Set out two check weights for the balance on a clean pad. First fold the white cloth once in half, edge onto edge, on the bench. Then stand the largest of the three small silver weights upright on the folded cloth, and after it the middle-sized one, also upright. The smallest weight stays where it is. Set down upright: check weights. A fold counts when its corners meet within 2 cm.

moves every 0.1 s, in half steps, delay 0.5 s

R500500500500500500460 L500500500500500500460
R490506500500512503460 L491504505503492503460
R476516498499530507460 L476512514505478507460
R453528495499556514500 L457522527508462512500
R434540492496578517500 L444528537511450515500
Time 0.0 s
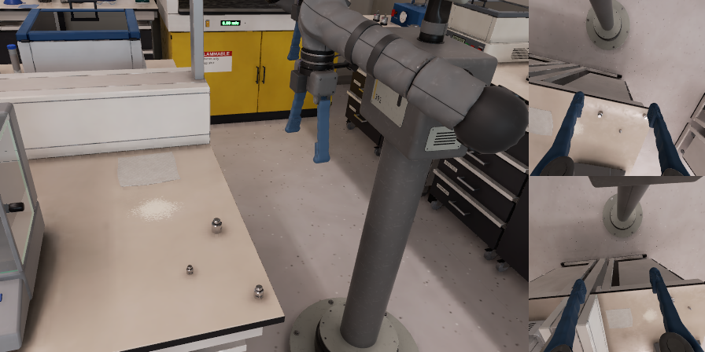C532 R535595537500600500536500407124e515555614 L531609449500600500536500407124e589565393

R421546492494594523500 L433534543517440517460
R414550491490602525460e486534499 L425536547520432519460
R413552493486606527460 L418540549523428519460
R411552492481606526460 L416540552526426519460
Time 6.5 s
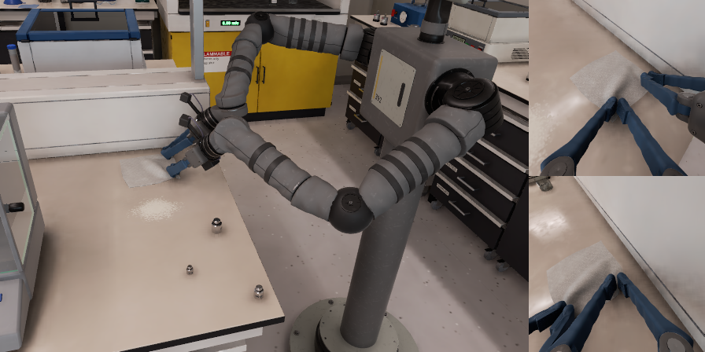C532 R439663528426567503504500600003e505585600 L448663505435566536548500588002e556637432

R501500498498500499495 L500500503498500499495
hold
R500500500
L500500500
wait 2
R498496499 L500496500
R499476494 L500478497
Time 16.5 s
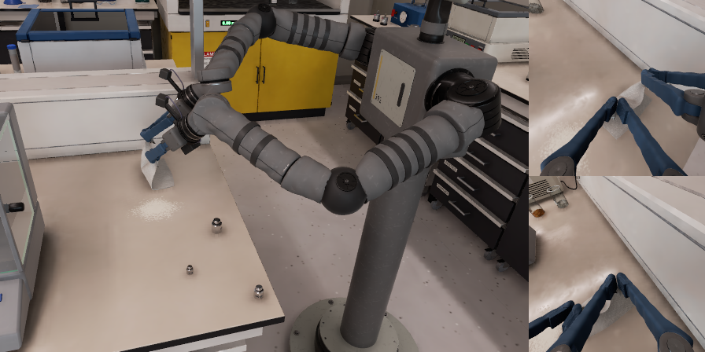C532 R429643515426567503504500600001e505577589 L438647494435567536548500588000e550624431

hold
hold
hold
hold
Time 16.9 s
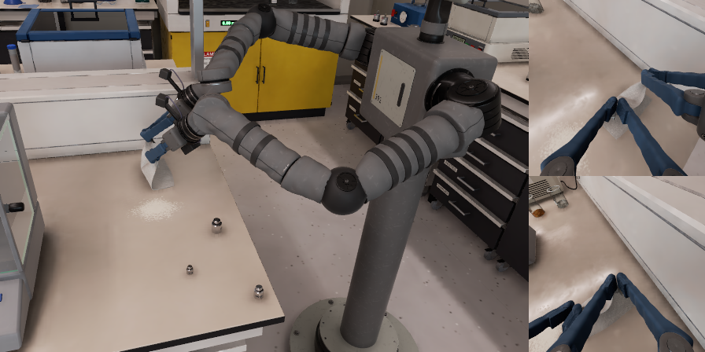C532 R429643515426567503504500600001e505577589 L438647494435567536548500588000e550624431

hold
hold
hold
hold
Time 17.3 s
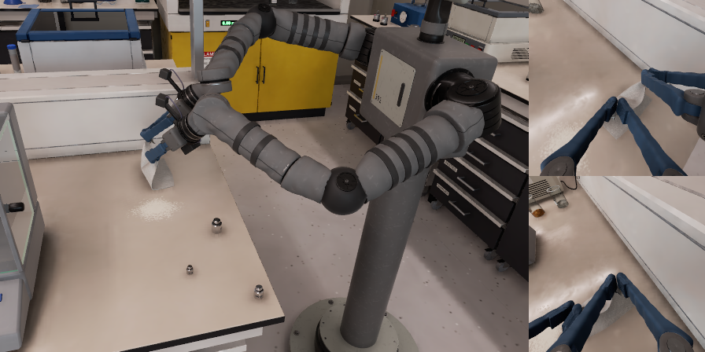C532 R429643515426567503504500600001e505577589 L438647494435567536548500588000e550624431

hold
hold
R502520501 L510514503
R506538502500498500500 L519528505
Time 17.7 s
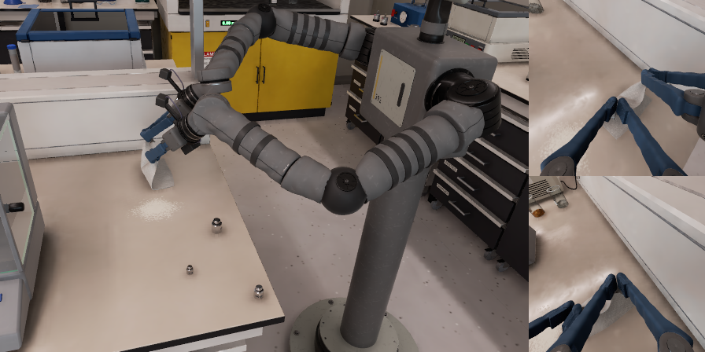C532 R429643515426567503504500600001e505577589 L438647494435567536548500588000e550624431

R515556504500496500500 L528540507500498500500e522538492
R523560506500494500500 L532544508500494500500
R529556509500494500500 L534546510502492501500
R532554511500494500500 L532546508
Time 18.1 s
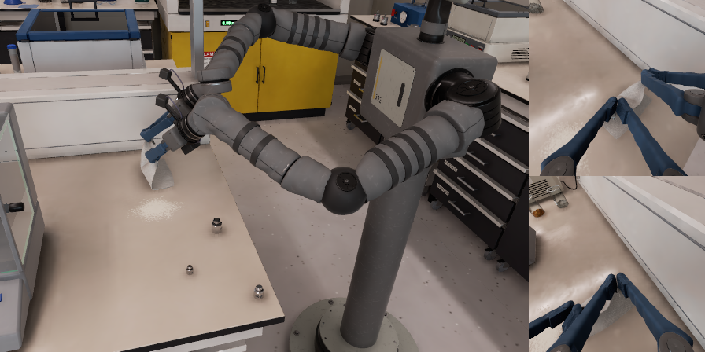C532 R429643515426567503504500600001e505577589 L438647494435567536548500588000e550624431

R528548510e499514514 L526542506500496500500
R525542508 L519536505
R516530506 L513524503
L506514502
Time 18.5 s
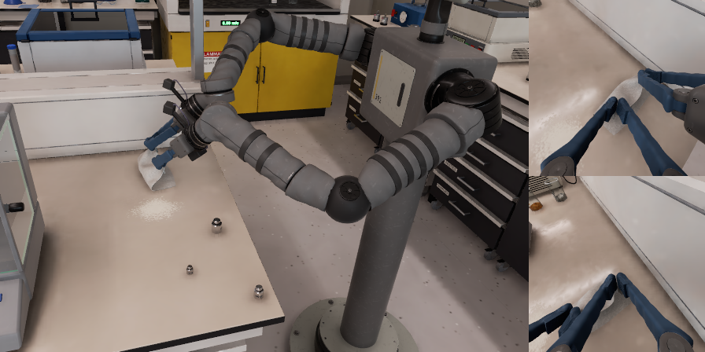C532 R431651516426567501502500600001e505581590 L442653495434567535547500588000e553628430

hold
L500502500
hold
hold
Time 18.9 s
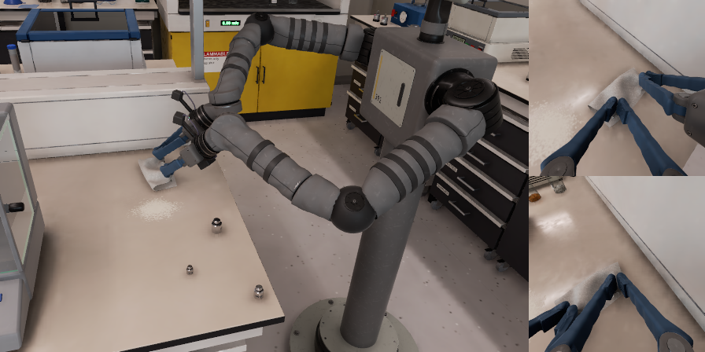C532 R436659518426567499499500600001e504584593 L446659496433567533545500590000e557634429

hold
hold
hold
hold
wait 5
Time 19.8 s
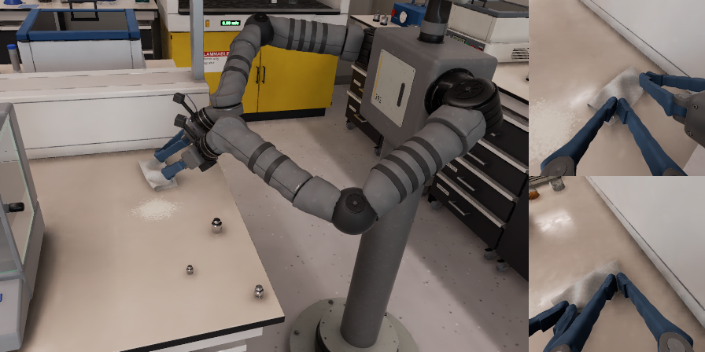C532 R436660518426567500500500600001e504585593 L447660497434567533545500589000e557635429

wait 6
R500506497500492500500 L500506497500492500500
R498510493500486500500 L501512496500486500500
R498516493500484500500 L501516496500484500500
R498516493500488500511 L501516496500488500512
R500512497 L499512494
R500506503500496500517 L499506494500496500518
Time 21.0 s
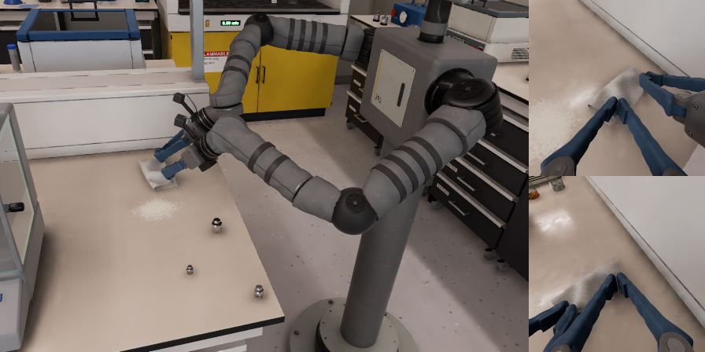C532 R436660518426567499499500600001e504585593 L447660497434567533545500590000e557635429

R499504507 L501502493
R498504512500500500506 L501502493500500500520
R498504512 L501502493
R498504512 L499504492
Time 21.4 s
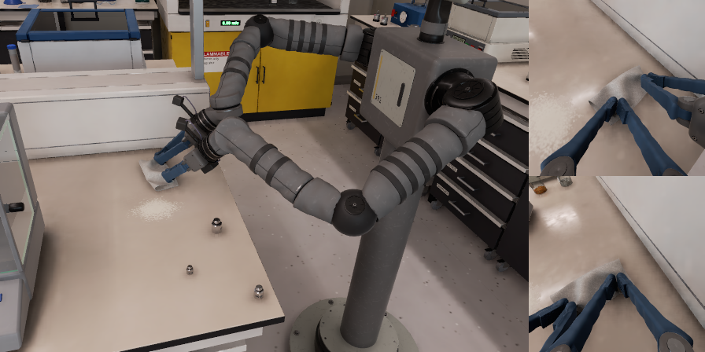C532 R436663517426567494492500600001e504586595 L447663496431567528538500593000e558636430

R498504512 L499504492
R498504512 L499504492
hold
hold
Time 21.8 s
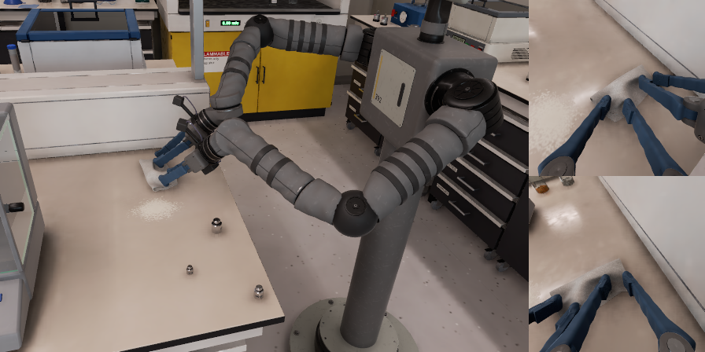C532 R436663518426567493491500600023e504587596 L447663495431567527537500593024e558637429

hold
hold
R500484503500500500517 L501484496500500500516
R505464504 L505464494
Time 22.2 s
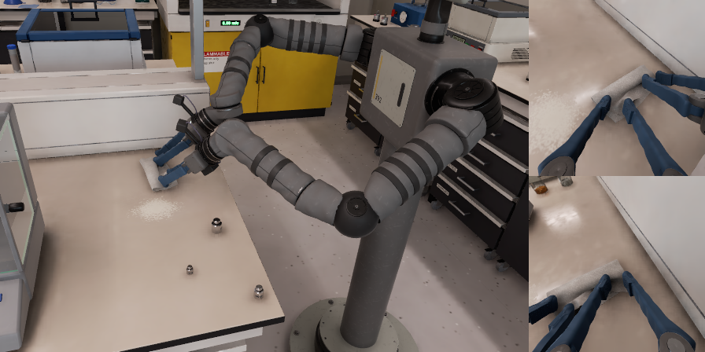C532 R436663519426567493491500600024e504587598 L447663494431567528537500593024e559637429

R520440504 L519440490
R536428504 L533426488
R542434503 L538432485
R537446502 L533446485
R524466502 L523468491
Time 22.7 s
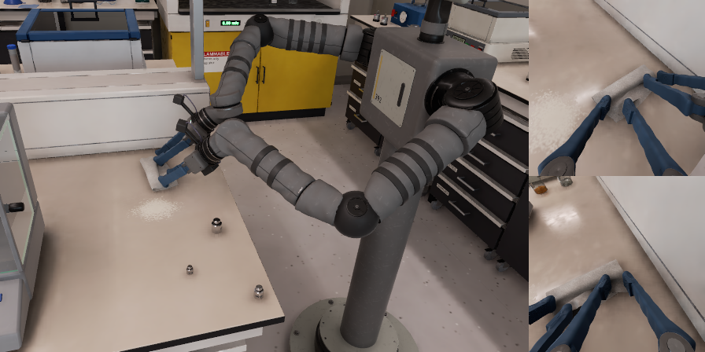C532 R436662520426567493491500600024e504587598 L447662493431567528537500593025e559637428

hold
L504494498
L500498500
hold
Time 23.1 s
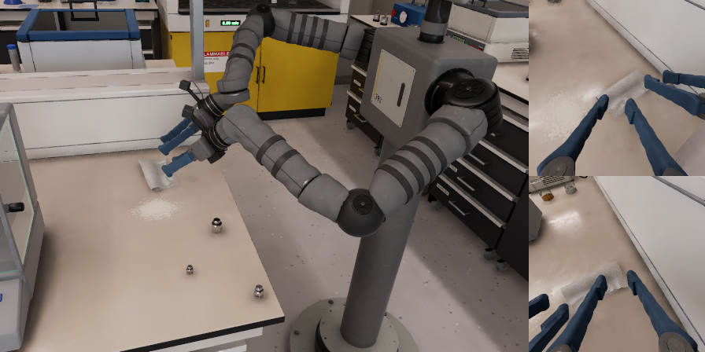C532 R441651520426567493491500600041e505580601 L452651491431566528537500593040e559632424

hold
hold
hold
R521488507e505480507
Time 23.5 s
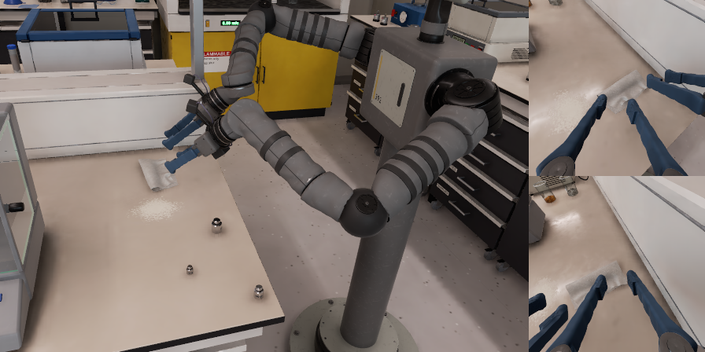C532 R443648520426567493491500600041e506577603 L454648491431567528537500593040e560630421

R543476514 L500500500500498500496
R575458525 L499502502498492499500
R597448533 L496506502500484497500e489488507
R609440538 L493510505501474496500e481478510
R615438540 L492512504501468496500e473462511
R615436546 L492516506501462493500e463436511
R613436552503500497500 L491516505501460493500e457412511
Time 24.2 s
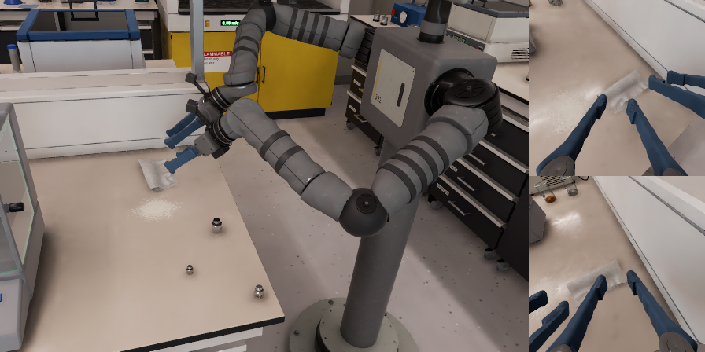C532 R446647521426567493491500600041e507575603 L454648491431567528537500593040e560630421

R608436561502500494500 L490516502501458493500e452400517
R603440570503498487500 L492516501498458493500e454404527
R597442580505494478500 L490516502498460493500e454416540
R592444589505492468500 L490516502499460492500e457430550
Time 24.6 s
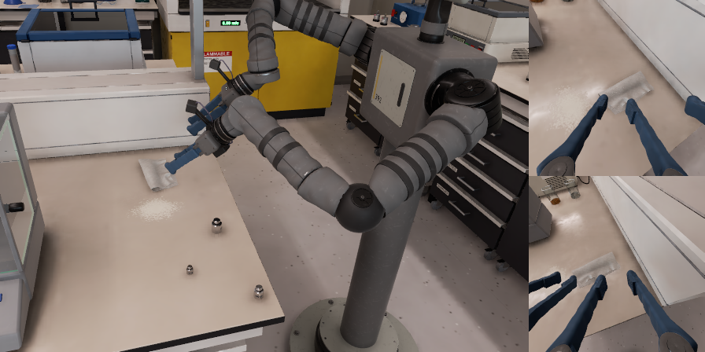C532 R462638527426566492491501600041e510566610 L453650491429568520526499597036e557627423

R586446597506490464500 L490514502501460493500e460444558
R581448603506490461500 L492514504501458493500e462454562
R579448606506488461500 L493514505501458493500e465458567
R576450606506488461500 L493514505501458493500e466458573
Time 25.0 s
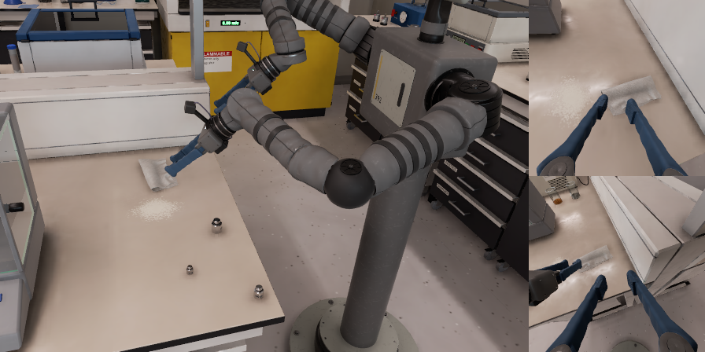C532 R480627536427568492490500599041e516557620 L451652492429571504504498600036e550613425

R571452602508488462500 L493516505498462493500e470458571
R566456593505490465500 L495514503499464494500e474460569
R554464576506492471500 L495510503499472494500e480466559
R540472556503494477500 L496506502500478497500e486474545
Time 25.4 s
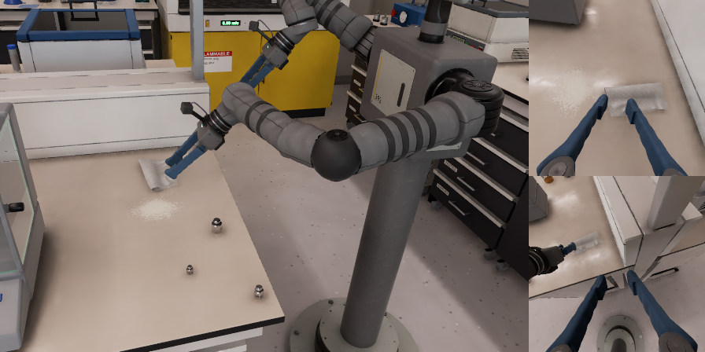C532 R494619551440580491485499599041e528555639 L450655492433573488481498598036e544603433

R525482533 L497504500500488497500
hold
L500500500
hold
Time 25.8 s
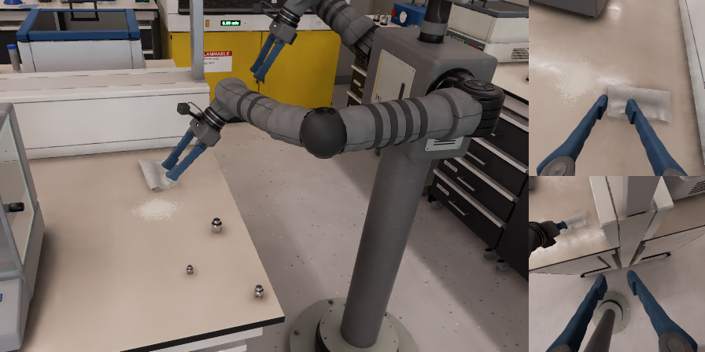C532 R505611568458590491478499598041e542558657 L449658493440576474460499592036e538597444

hold
L505478504e499474502
L510458503500500500516e501448498
L521438494501502498500e507422485
